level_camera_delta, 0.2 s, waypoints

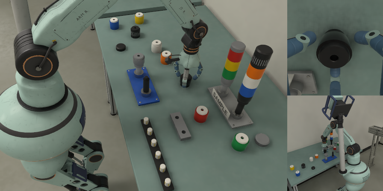R 190 771 830, 0 100 0, 28 0 96, 64, tips 0 -40 147, 35 20 147, -34 20 147. Base. Camera 804, 1 73 69, 100 -1 0

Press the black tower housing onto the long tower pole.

R500500500500500500494t500505500i496497500m504497500 B500500500
